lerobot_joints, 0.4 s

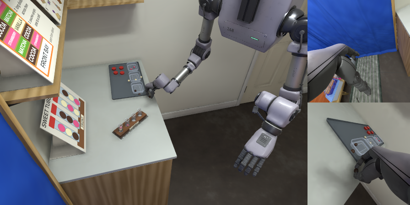R joints -15 8 83 -30 -76 109, 269 -432 22, 0 0 -100, -13 -99 0, 2, tips 15 35 124, 22 61 125, 5 44 68, -11 41 60, -27 38 55. L joints 4 14 127 11 -93 8, 457 313 314, 0 0 -100, -100 0 0, 96, tips 15 12 123, 26 -105 124, 5 -106 125, -16 -106 122, -40 -102 103. Torso joints 779. Base. Camera 1023 394 1040, -50 -52 -70, -72 69 0
{"right_j1.pos": -15.4, "right_j2.pos": 7.6, "right_j3.pos": 83.5, "right_j4.pos": -29.9, "right_j5.pos": -76.4, "right_j6.pos": 108.7, "right_grip.pos": 2, "right_thumb_x.pos": 14.6, "right_thumb_y.pos": 34.9, "right_thumb_z.pos": 124.2, "right_index_x.pos": 21.6, "right_index_y.pos": 60.6, "right_index_z.pos": 125.5, "right_middle_x.pos": 5.0, "right_middle_y.pos": 43.7, "right_middle_z.pos": 68.1, "right_ring_x.pos": -11.5, "right_ring_y.pos": 40.6, "right_ring_z.pos": 60.4, "right_little_x.pos": -27.2, "right_little_y.pos": 37.8, "right_little_z.pos": 54.9, "left_j1.pos": 3.6, "left_j2.pos": 13.6, "left_j3.pos": 127.1, "left_j4.pos": 11.3, "left_j5.pos": -92.9, "left_j6.pos": 8.2, "left_grip.pos": 100, "left_thumb_x.pos": 15.0, "left_thumb_y.pos": 12.0, "left_thumb_z.pos": 123.1, "left_index_x.pos": 25.9, "left_index_y.pos": -105.4, "left_index_z.pos": 124.4, "left_middle_x.pos": 5.0, "left_middle_y.pos": -106.2, "left_middle_z.pos": 125.3, "left_ring_x.pos": -16.1, "left_ring_y.pos": -106.3, "left_ring_z.pos": 121.7, "left_little_x.pos": -39.7, "left_little_y.pos": -102.0, "left_little_z.pos": 103.2, "t1.pos": 779.2, "forward.pos": 0.0, "left.pos": 0.0, "turn_left.pos": 0.0}

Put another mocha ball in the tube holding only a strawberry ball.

{"right_j1.pos": -16.6, "right_j2.pos": 8.1, "right_j3.pos": 88.7, "right_j4.pos": -29.1, "right_j5.pos": -79.9, "right_j6.pos": 106.8, "right_grip.pos": 0, "right_thumb_x.pos": 15.9, "right_thumb_y.pos": 40.9, "right_thumb_z.pos": 122.5, "right_index_x.pos": 21.7, "right_index_y.pos": 54.3, "right_index_z.pos": 123.6, "right_middle_x.pos": 5.0, "right_middle_y.pos": 43.6, "right_middle_z.pos": 67.0, "right_ring_x.pos": -11.4, "right_ring_y.pos": 41.4, "right_ring_z.pos": 59.0, "right_little_x.pos": -27.1, "right_little_y.pos": 38.6, "right_little_z.pos": 54.1, "left_j1.pos": 3.6, "left_j2.pos": 13.6, "left_j3.pos": 127.1, "left_j4.pos": 11.3, "left_j5.pos": -92.9, "left_j6.pos": 8.2, "left_grip.pos": 100, "left_thumb_x.pos": 15.0, "left_thumb_y.pos": 11.9, "left_thumb_z.pos": 123.1, "left_index_x.pos": 25.9, "left_index_y.pos": -105.4, "left_index_z.pos": 124.4, "left_middle_x.pos": 5.0, "left_middle_y.pos": -106.2, "left_middle_z.pos": 125.3, "left_ring_x.pos": -16.1, "left_ring_y.pos": -106.3, "left_ring_z.pos": 121.7, "left_little_x.pos": -39.7, "left_little_y.pos": -102.0, "left_little_z.pos": 103.2, "t1.pos": 779.2, "forward.pos": 0.0, "left.pos": -0.1, "turn_left.pos": 0.0}
